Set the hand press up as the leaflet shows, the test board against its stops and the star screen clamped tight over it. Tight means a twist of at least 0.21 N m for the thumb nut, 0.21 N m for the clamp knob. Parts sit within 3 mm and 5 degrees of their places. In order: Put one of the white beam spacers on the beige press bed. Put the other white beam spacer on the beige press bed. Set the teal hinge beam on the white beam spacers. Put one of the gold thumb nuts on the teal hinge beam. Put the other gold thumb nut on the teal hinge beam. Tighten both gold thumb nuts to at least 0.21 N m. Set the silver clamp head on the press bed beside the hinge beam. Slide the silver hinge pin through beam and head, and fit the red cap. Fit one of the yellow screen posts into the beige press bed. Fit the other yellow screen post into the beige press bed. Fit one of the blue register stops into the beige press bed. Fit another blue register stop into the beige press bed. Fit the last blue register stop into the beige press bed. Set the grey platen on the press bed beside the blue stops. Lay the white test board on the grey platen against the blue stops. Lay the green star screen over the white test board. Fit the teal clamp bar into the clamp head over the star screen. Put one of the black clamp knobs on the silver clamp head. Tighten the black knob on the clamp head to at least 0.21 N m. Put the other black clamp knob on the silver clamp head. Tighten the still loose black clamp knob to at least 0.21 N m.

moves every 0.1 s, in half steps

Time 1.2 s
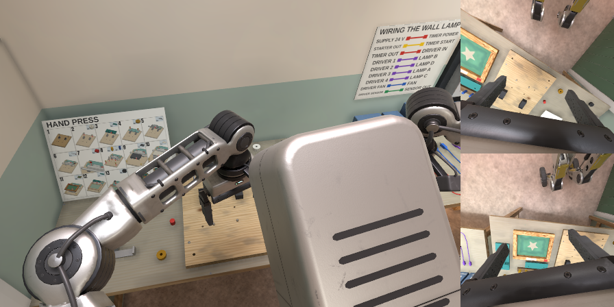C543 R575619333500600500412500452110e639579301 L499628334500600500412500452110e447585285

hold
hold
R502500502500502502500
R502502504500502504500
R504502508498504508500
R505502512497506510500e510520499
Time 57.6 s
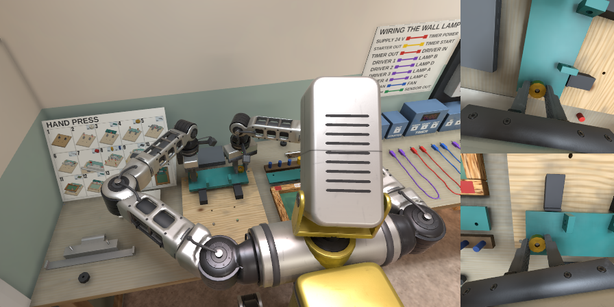C543 R505692424500600502408500460027e573634397 L462691417500600500516500401028e429635353

R498500500500544502500 L500502500500546500500e500498500
R498500500500582502500 L500502500500584500500
R498500500500600502500 L500502500500602500500
R498500500500602504500 L500502498500606500500e500500500
R498500500500602504500 L500502498500606500500
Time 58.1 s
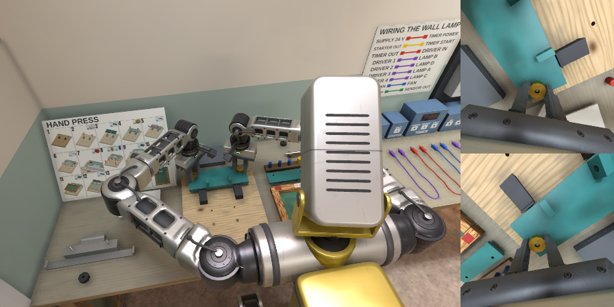C543 R505692424500600502407500537027e572633397 L462691417500600500439500421027e429635353

R498500500500604504500 L500502498500606500500
R498500500500604504500 L500502498500606500500
R496500500500602504500 L500502498500606500500e500498500
R496500500500602504500 L500500500498606500500
R496500500502604504500 L500500500498606500500
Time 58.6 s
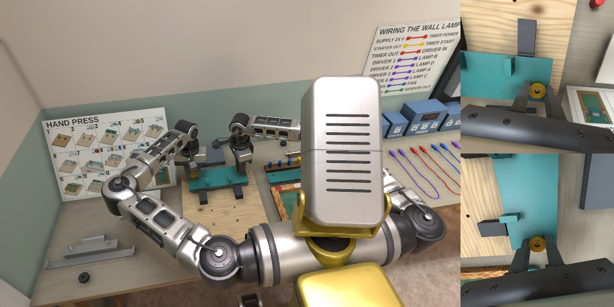C543 R505692424500600501478499598027e572632397 L462691417500600500400500508027e429635353

R498500500502604504500 L500500500500608500500
R496500498500602504500e502488498 L500500500500608500500e498496498
R496500498500602504500 L500500500500606500500
R498500498500604504500 L500500500500606500500
R498500498500604504500 L500500500500606500500
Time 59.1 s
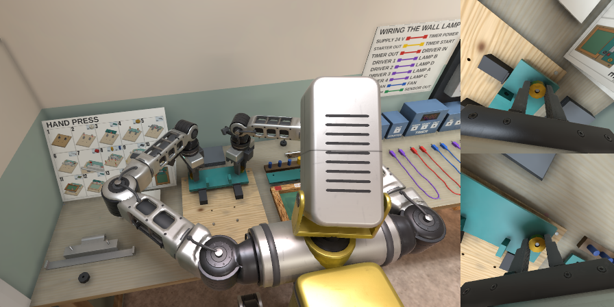C543 R505692424499600502569499573027e572630397 L461691417500600500454500589027e429636353

R498500498500602502500 L500500500500606500500
R498498498500602502500 L500500500500606500500e500498500
R498498498500602504500 L500500498500606500500
R498498498500602504500 L500500500500606500500
R498498498500604504500 L500500500500606500500
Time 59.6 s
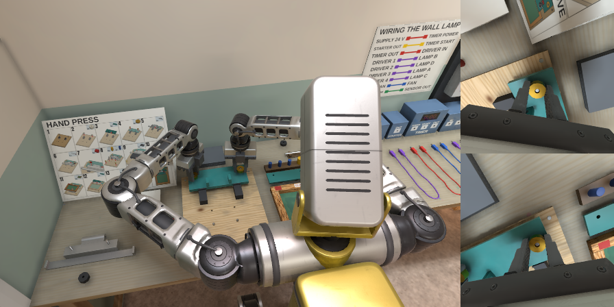C543 R505692424500600502599500485027e572628396 L461691417500600500549500587027e429637353

R496498498500604504500 L500500500500606500500e498498496
R496498498500604504500 L500498500500606500500
R496498498500602506500 L500500500500606500500
R496498500500602506500 L500500500500606500500
R496498500500604504500 L500500500500608500500e500498500
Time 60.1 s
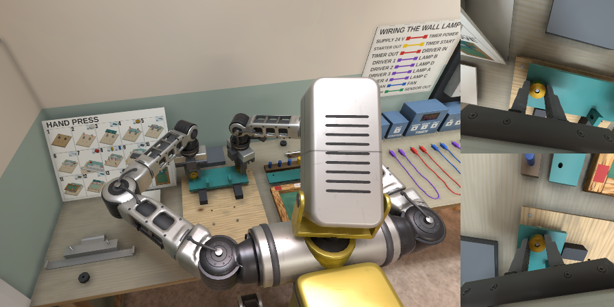C543 R505692424500600502543502410027e571626395 L462691417500600500600500506027e429637352

R496498500500596504500 L500498500500600500500
R496498500500560504500 L500498500500562500500
L500498500500522500500
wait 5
L500496498
hold
R496498500502500502500
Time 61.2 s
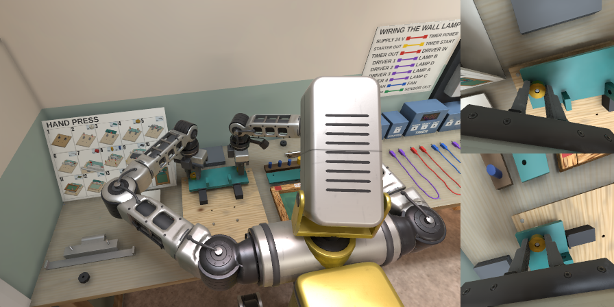C543 R505692424500600502508502400027e570625395 L462691417500600500595500468027e429637352

hold
R496498500500500502515 L500496498500500500515
hold
R496498500502498502500 L498500500
hold
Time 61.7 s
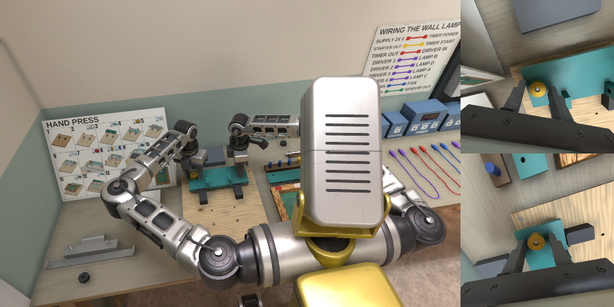C543 R504691424499600502508502400042e570625395 L461691417500600500595500468042e429637352

R502500502500498500500 L500502500500498500500
R502500500498484500500 L500500500500484500500
R502500500496464498500 L500500500500466500500
R502500500496434498500 L500500500500434500500
R500502500498406500500 L500500498500406500500e500496500
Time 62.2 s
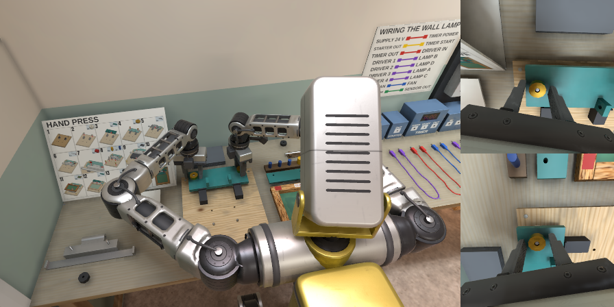C543 R504692424500600500544500410042e570626395 L461691417500600500600500505042e429637352

R500502500500394500500 L500500498500394500500
R500500500500392500500 L500500500500390500500e502492502
R500500500500390500500 L500502502500390500500
R500500500500390500500 L500500502500390500500
R500500500500390500500 L500500500500390500500
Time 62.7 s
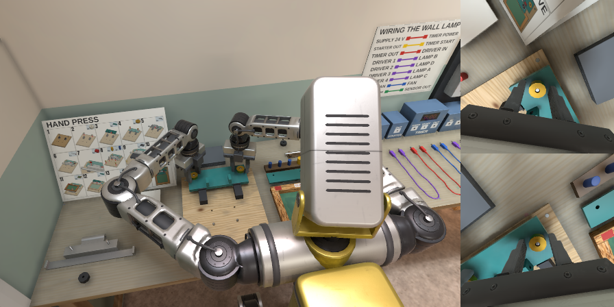C543 R505692423500600500600500491042e571629396 L461691417500600500547500588042e429636352

R500500500500390500500 L500500500500390500500e502496502
R502500500500392502500 L502500500500392500500
R500500500500392502500e504500502 L502500500500392500500
R500500500500390500500 L500500498500390500500
R498500500502390500500 L498500498500390498500
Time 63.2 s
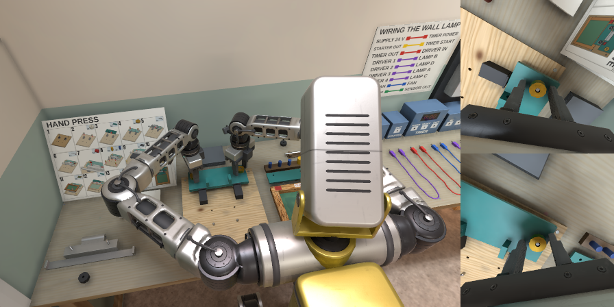C543 R505692424500600500559500581042e571630396 L461691417500600500449500586042e429636353

R500500500500390500500 L498500500500390498500e500498500
R502500500500390500500 L500500500500390500500
R500500500500390500500 L500500500500392500500
R500500500500392500500 L500500500500392500500e502494502
R498500500500392500500 L500500500500390500500
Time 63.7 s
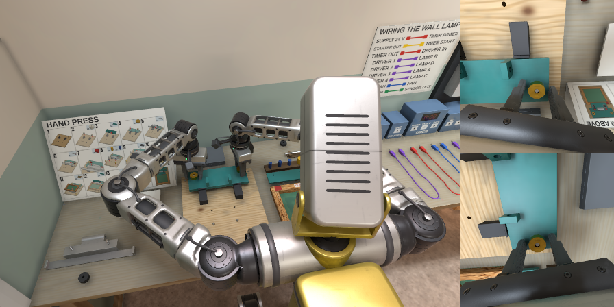C543 R505692424500600500461500592042e572632397 L461691417500600500400500500042e429635352

R500500500500390500500 L500500500500390500500
R500500500500390500500 L500500500500390500500
R500500500500390500500 L500500500500390500500e502494502
R500500500500390500500 L500500500500392500500
R500500500500392500500 L500500500500392500500
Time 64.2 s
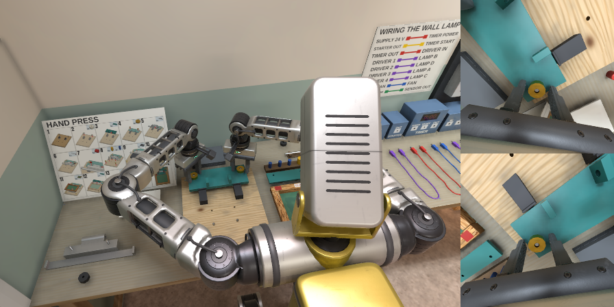C543 R505692424500600500401500513042e572634397 L462691417499600500448500415042e429634353

R500500500500392500500 L500500500500390500500e500498500
R500500500500390500500 L500500502500390500500
R500500500500390500500 L500500502500390500500
R500502500500398500500 L500500500500398500500e500492498
R500500500500436500500 L500500500502436500500
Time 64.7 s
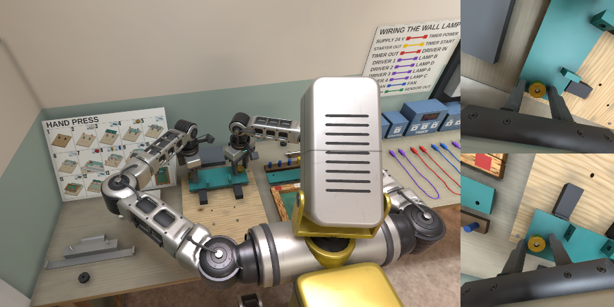C543 R504692424500600500433500426042e572635397 L462691417500600499541500409042e429634353

hold
hold
R500500500500500500474 L500500500500500500474
hold
hold
